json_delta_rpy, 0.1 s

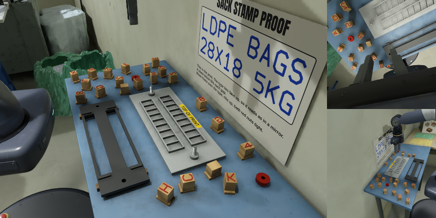R 430 114 273, 0 -1 -100, 3 -100 1, 37. Camera 387 -552 460, 15 80 -59, 98 -18 -1

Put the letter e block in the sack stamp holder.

{"arm": {"position": {"x": 8.8, "y": 20.8, "z": -12.2}, "rotation": {"roll": 0.1, "pitch": 0.3, "yaw": 0.9}, "grip": 0.30}}
